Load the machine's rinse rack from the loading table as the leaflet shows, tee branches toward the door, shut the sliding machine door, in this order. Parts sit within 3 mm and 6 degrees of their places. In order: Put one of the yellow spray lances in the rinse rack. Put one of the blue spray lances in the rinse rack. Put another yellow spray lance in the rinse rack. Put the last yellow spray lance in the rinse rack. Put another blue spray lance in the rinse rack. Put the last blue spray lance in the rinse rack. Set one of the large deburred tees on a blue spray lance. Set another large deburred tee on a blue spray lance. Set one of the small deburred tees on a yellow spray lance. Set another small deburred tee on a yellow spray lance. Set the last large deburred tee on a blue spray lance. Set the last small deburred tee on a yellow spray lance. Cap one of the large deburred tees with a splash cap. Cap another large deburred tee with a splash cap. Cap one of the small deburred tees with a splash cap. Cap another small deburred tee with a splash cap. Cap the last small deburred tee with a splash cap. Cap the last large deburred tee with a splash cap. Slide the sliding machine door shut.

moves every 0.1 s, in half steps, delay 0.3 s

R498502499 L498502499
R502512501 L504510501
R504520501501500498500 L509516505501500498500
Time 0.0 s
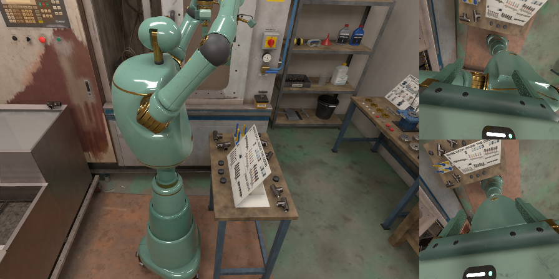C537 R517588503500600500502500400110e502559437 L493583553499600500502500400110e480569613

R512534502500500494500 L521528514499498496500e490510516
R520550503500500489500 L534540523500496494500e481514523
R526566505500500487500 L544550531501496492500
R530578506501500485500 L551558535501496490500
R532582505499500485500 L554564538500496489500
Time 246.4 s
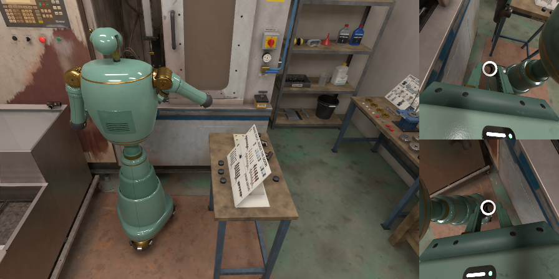C537 R405733652447584510518500598032e497696611 L345735651577564503504501400031e299728583

B519503500
B518502500
B517502500
B516502500
B514502500
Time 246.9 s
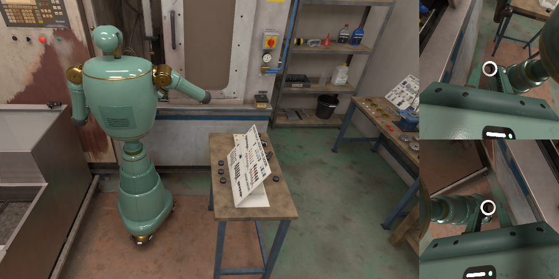C537 R403733664447584510518500598032e495696622 L342735663577564503504501400031e297728594

B513502500
B512501500
B511501500
B509501500
B508501500
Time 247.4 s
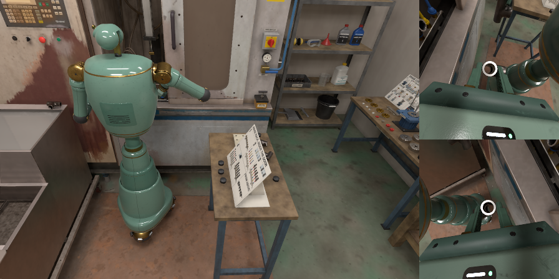C537 R402733672447584510518500598032e494696630 L341735671577564503504501400031e295728602

B507501500
B505501500
B503500500
B502500500
hold
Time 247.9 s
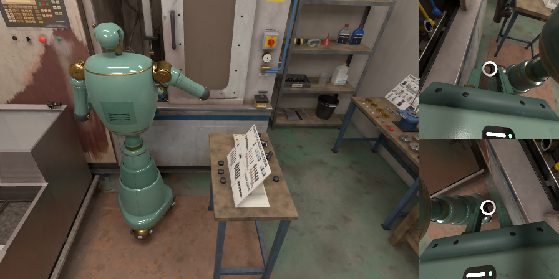C537 R401733677447584510518500598032e493696635 L340735676577564503504501400031e295728607

hold
R500500500 L504498501500500500500
L514494503499500502500
L528490510501500504500
R501504498 L540486519500500506500
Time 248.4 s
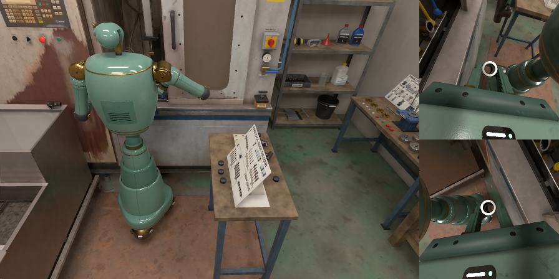C537 R401733677447584510518500598032e493696636 L340735676577564503504501400031e295728608

L551478524500500506500e519502549
L557474525500500506500
L560474523499500508500
L559474525499500508500e526494563
L559474525501500509500
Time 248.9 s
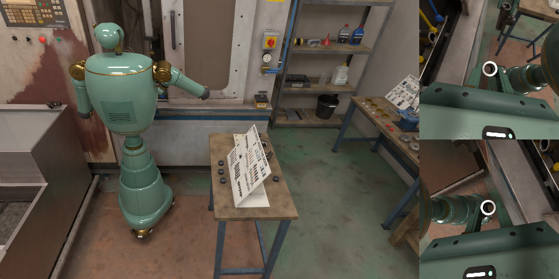C537 R401732677447584510518500598032e493696636 L349730680573568503503501400031e297728616

L559476525501498509500
L556478528499498508500e534484565
L550478533499500508500
L547482542499500508500
L541488551500500506500e541472557
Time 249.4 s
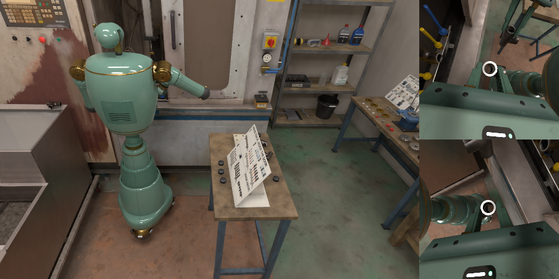C537 R401732677447584510518500598032e493696636 L367722688566575503504501400031e303726633

L535492557502500507500
L531496562502500507500
L530498566500498506500e543466547
L530500566500498506500
L526500564502498507500
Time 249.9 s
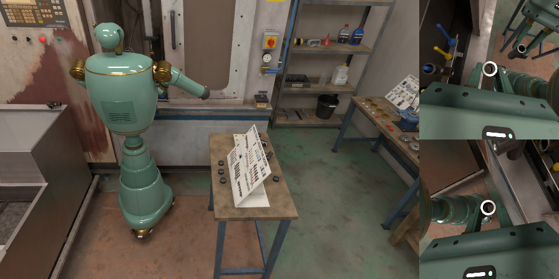C537 R401732677447584510518500598032e493696636 L378717701560580502503501400031e313719650

L522502563502500507500
L517504566501500504500
L512506568e531458537
L506508572502498501500
L504510572502498501500
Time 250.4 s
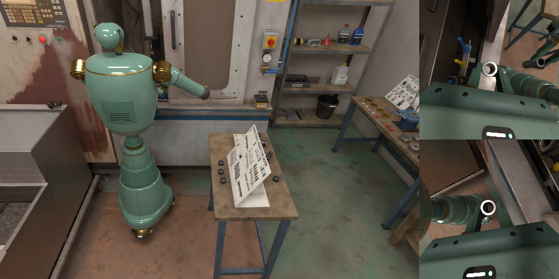C537 R401732677447584510518500598032e493696636 L385717717555584502504500400031e323708663

L500508566
L499508557
L499508540
L498506523
L497504509
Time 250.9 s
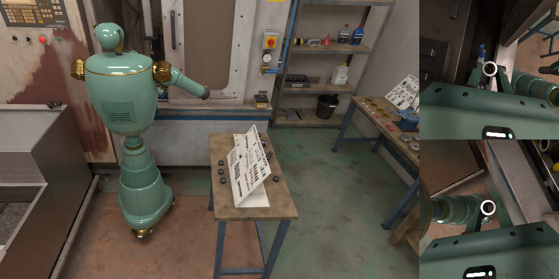C537 R401732677447584510518500598032e493696636 L387718737553585502504500400031e329695673

hold
hold
L498504499
hold
L498506499
